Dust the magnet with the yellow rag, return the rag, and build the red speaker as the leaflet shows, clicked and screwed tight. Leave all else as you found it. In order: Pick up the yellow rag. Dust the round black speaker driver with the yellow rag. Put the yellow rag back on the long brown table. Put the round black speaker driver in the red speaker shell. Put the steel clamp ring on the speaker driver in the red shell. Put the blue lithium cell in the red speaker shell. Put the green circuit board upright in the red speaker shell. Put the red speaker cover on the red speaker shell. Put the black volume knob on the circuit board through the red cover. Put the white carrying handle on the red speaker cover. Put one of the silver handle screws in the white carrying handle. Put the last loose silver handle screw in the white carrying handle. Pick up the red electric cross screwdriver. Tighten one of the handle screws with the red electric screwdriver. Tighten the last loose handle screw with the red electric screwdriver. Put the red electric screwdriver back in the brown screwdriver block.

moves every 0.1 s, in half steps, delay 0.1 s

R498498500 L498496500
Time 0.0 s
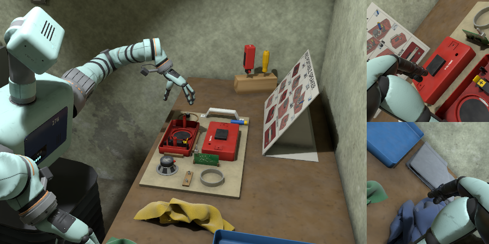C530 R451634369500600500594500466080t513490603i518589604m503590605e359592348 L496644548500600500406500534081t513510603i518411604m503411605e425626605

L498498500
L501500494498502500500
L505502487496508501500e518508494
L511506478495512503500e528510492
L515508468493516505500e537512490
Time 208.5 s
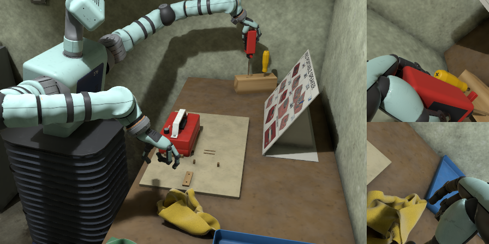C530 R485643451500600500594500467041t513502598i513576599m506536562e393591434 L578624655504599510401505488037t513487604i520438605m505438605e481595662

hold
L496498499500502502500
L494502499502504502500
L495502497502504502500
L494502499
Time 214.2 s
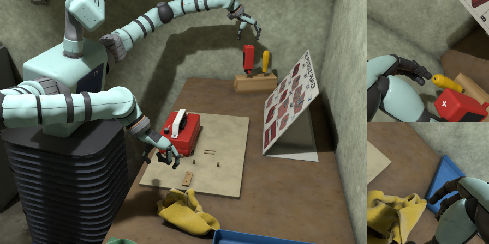C530 R485644451500600500594500467041t513502598i513576599m506536562e393591434 L573618650503600509400503494068t513501605i520420606m505420605e479593663

L422490426493512503500
L420494425491512504500
L423494428491512504500
L430494434493512505500
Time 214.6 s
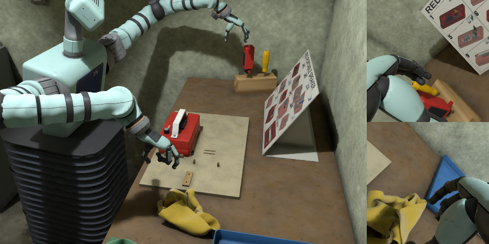C530 R485643451500600500594500467041t513502598i513576599m506536562e393591434 L556616633502600503400502502068t513501605i520420606m505420605e471592670

L445496449495508505500
L464498466495506503500
L481498482
hold
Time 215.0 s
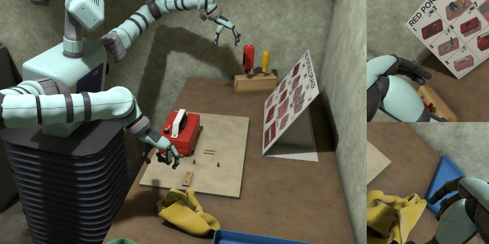C530 R485644451500600500594500467041t513502598i513576599m506536562e393591434 L546616623501600500400501508068t513501605i520420606m505420605e468591673

L496498499
hold
hold
hold
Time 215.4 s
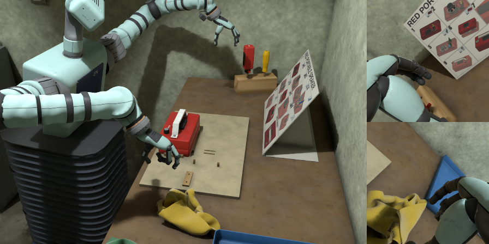C530 R485644451500600500594500467041t513502598i513576599m506536562e393591434 L546616623500600500400500508068t513501605i520420606m505420605e468591673

hold
hold
hold
hold
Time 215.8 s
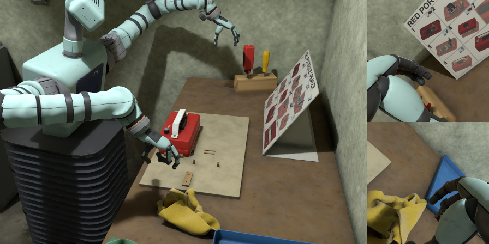C530 R485644451500600500594500467041t513502598i513576599m506536562e393591434 L546616623500600500400500508068t513501605i520420606m505420605e468591673

done
